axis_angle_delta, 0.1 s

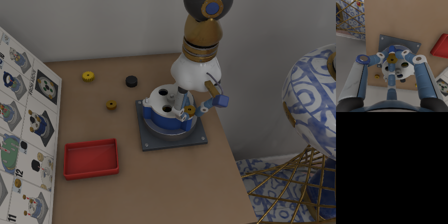R 434 3 98, 0 0 -100, 96 -28 0, 19, tips 0 -18 146, 15 8 146, -16 8 146. Base. Camera 568 404 565, -14 -64 -75, -99 16 5

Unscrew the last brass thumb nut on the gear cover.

position: 0.0 -0.1 0.0; rotation: 0.00 0.00 1.00 28.5; gripper: 0.5; thumb: 0.0 1.0 -0.4; index: -1.4 -0.7 -0.7; middle: 1.3 -0.6 -0.7
base: 0.0 0.0 0.0
